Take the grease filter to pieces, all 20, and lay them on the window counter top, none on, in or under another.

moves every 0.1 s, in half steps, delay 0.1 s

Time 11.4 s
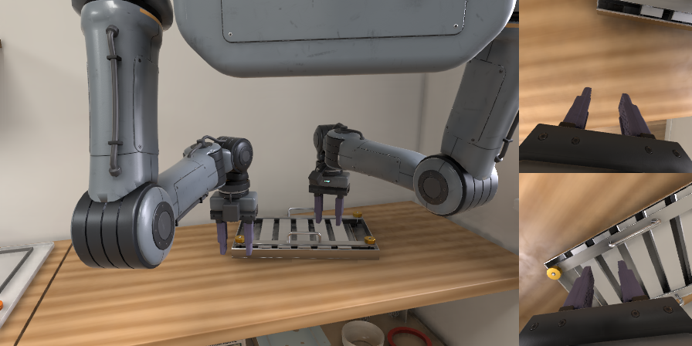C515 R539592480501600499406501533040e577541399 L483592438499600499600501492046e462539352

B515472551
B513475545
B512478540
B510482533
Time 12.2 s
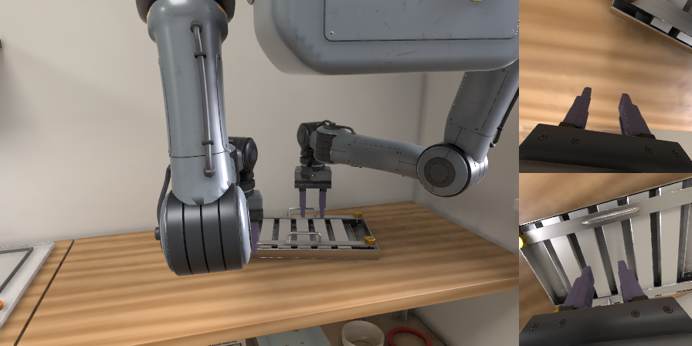C515 R531591491501600499401501512040e585541419 L486592437499600499599501513046e483539350

hold
hold
hold
hold
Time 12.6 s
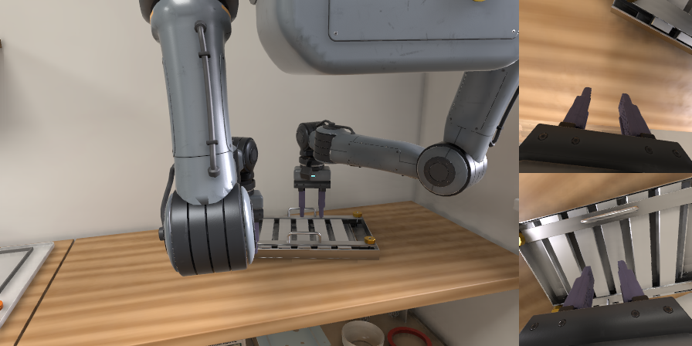C515 R531592491501600499401501512040e585541419 L485592438499600499599501514046e483539350

hold
E490500
E465501
E432503
E403504
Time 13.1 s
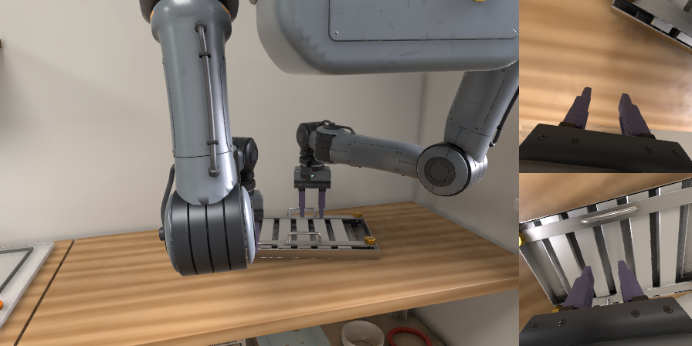C515 R531592491501600499401501512040e585541419 L485592438499600499599501514046e483539350

E386504
E387504
E405503
E438502
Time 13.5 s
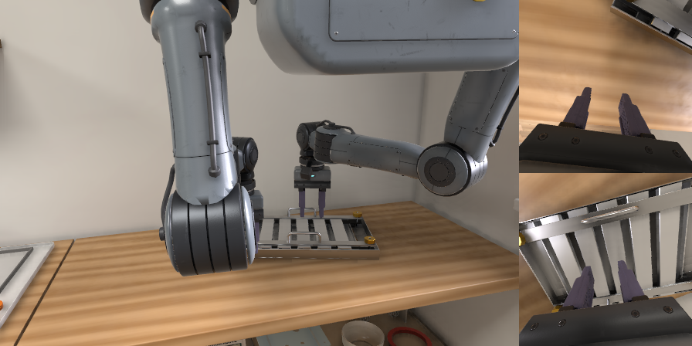C515 R531592491501600499401501512040e585541419 L485592438499600499599501514046e483539350

hold
hold
hold
hold
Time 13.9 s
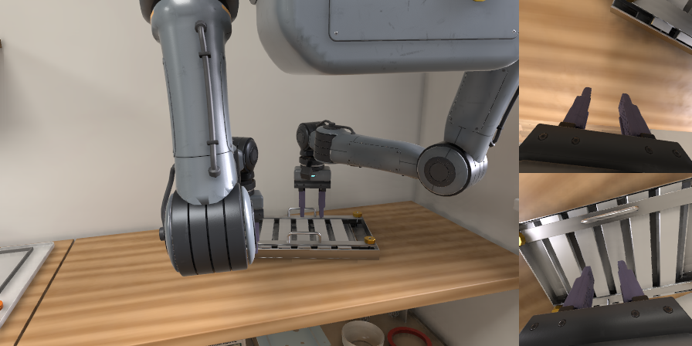C515 R531592491501600499401501512040e585541419 L485592438499600499599501514046e483539350

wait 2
R493500505500498500500
R486500507
R481498513500496500500
R481498515500496500500
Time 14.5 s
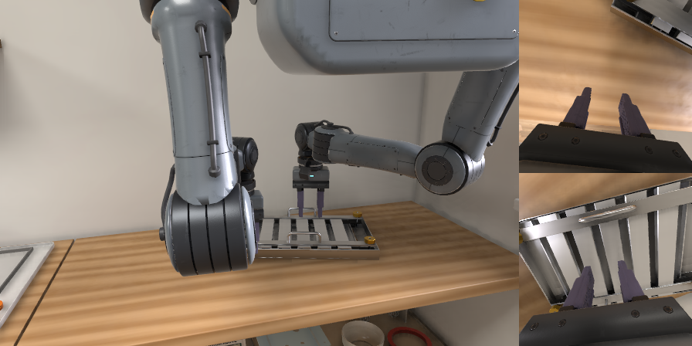C515 R529592492501600499401501511040e583540421 L485592438499600499599501514046e483539350

R485500513500496500500
R490500510
hold
R498500500
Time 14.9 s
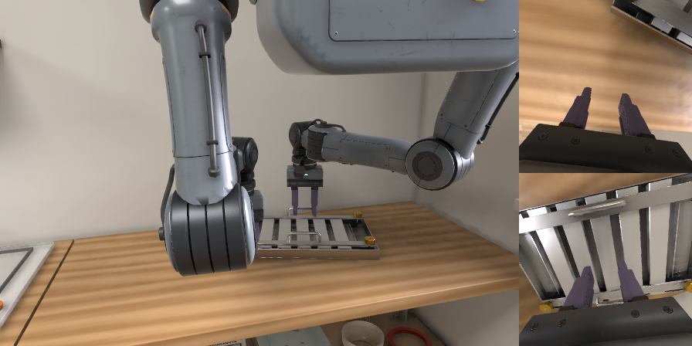C515 R526591495501600499400501508040e581539423 L485592438499600499599501514046e483539350

hold
hold
R496518501
R494538501
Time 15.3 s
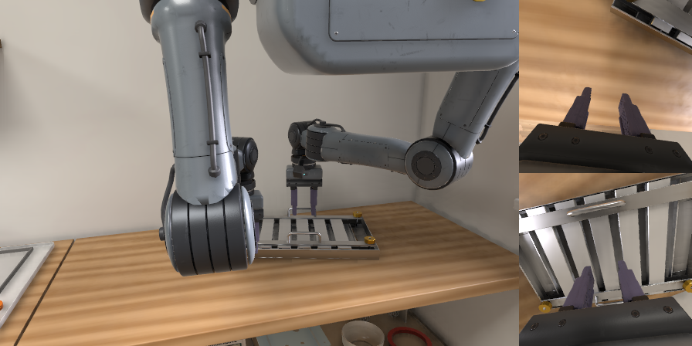C515 R526593495501600499400501508040e581539423 L485592438499600499599501514046e483539350

R496550501
R500552502
R502542500
R500530500
